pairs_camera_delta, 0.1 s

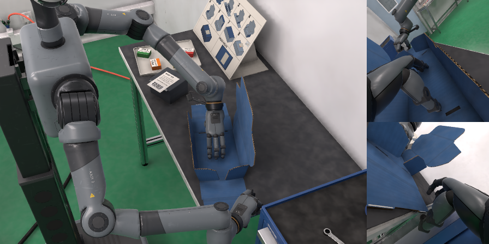R 224 290 1498, 48 33 81, 39 -91 14, 37, tips 17 9 114, 27 83 116, 6 44 75, -13 40 67. L 104 83 1695, 3 73 68, -7 -68 73, 96, tips 17 11 121, 29 -105 124, 6 -107 124, -18 -107 121. Base. Camera 1271, -2 -71 -70

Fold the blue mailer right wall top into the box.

R: position x=+5 y=-2 z=+4 rotation rx=+0.1 ry=-0.1 rz=+0.1 grip=-1 thumb thumb_x=+0 thumb_y=+0 thumb_z=+0 index index_x=+0 index_y=+0 index_z=+0 middle middle_x=+0 middle_y=+0 middle_z=+1 ring ring_x=+0 ring_y=+0 ring_z=+1 | L: position x=-1 y=+5 z=+6 rotation rx=-0.1 ry=-0.2 rz=+0.4 grip=-11 thumb thumb_x=+0 thumb_y=-3 thumb_z=+1 index index_x=+0 index_y=-2 index_z=-1 middle middle_x=+0 middle_y=+3 middle_z=+1 ring ring_x=+1 ring_y=+1 ring_z=-1 | base forward=+0 left=+0 turn_left=+0.0
